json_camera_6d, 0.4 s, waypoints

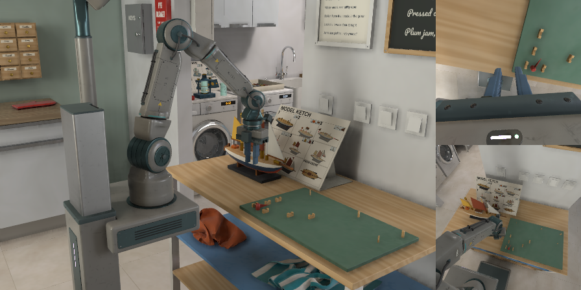R 122 54 1619, 0 96 28, 76 18 -62, 23. Camera 671, 0 -96 -28
{"arm": {"position": [0.122, 0.054, 1.619], "rotation": [0.646, -0.216, 0.732, 0.763, 0.183, -0.619], "gripper": 0.023}}

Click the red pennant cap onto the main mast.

{"arm": {"position": [0.149, 0.159, 1.551], "rotation": [0.839, -0.167, 0.518, 0.544, 0.239, -0.804], "gripper": 0.023}}
